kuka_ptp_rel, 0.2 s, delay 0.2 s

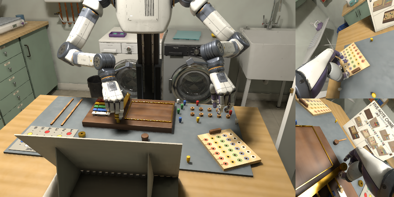R joints 34 26 -52 99 28 -67 24, 544 -57 933, -1 -1 -100, 87 48 -1, 26, tips 15 19 125, 15 75 126, 6 43 74, -10 40 66, -21 39 60. L joints 23 46 -28 106 22 -81 54, 561 342 988, 0 0 -100, -91 -41 0, 12, tips 11 -26 124, 21 -72 125, 6 -34 78, -12 -67 121, -18 -33 68. Torso joints 840. Base. Camera 1418 181 1490, -87 -11 -48, -12 99 -2

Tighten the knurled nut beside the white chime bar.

R: PTP_REL {A1 3.45, A2 -0.02, A3 -1.68, A4 -5.01, A5 13.82, A6 -0.47, A7 -19.84}
R: GRIP(25.5)
L: PTP_REL {A1 -0.03, A2 0.03, A3 0.01, A4 0.08, A5 0.00, A6 -0.03, A7 0.03}
L: GRIP(11.6)
